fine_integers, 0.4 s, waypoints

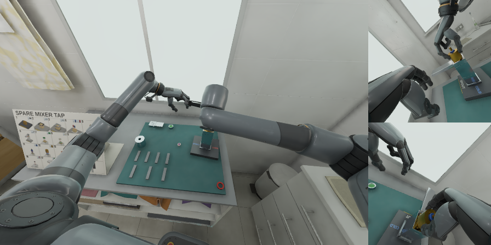R 573 17 208, 0 0 -100, 99 -15 0, 33, tips 16 21 123, 25 69 124, 6 72 124, -13 42 58. L 660 177 204, 13 -32 -94, -35 87 -35, 47, tips 17 -15 124, 26 -78 125, 6 -78 125, -13 -41 66. Base. Head 15 43. Camera 130 21 599, 71 19 -68, 26 -97 0
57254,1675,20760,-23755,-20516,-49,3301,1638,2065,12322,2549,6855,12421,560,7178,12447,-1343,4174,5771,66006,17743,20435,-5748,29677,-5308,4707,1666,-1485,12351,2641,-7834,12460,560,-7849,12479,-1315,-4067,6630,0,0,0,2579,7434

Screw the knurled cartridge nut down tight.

57279,1646,20733,-26170,-17437,-50,1812,1961,4777,11552,2457,5440,12024,560,5635,11929,-1329,4162,5776,66021,17748,20440,-5748,29678,-5314,4696,1675,-1487,12353,2666,-7836,12458,560,-7793,12483,-1332,-4066,6641,-1,3,-3,2579,7434
